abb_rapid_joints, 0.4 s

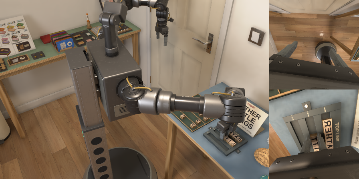R joints 99 41 -123 96 -63 4 -137, 530 -348 24, 0 0 -100, 98 19 0, 23. L joints 124 48 -121 93 -84 21 130, 524 426 225, 0 0 -100, 0 -100 0, 110. Torso joints 680. Base. Camera -189 -1001 1070, 25 73 -63, 93 -36 -4
T_ROB_R: MoveAbsJ [99.4,40.9,-122.7,95.9,-63.0,4.2,-137.0], vmax, fine, tool0;
T_ROB_R: g_MoveTo 22.9;
T_ROB_L: MoveAbsJ [123.8,48.2,-121.4,93.4,-83.8,21.5,130.3], vmax, fine, tool0;
T_ROB_L: g_MoveTo 110.0;
Set_torso [679.7];
Set_base [0.0,0.0,0.0];

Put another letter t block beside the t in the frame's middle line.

T_ROB_R: g_MoveTo 37.9;
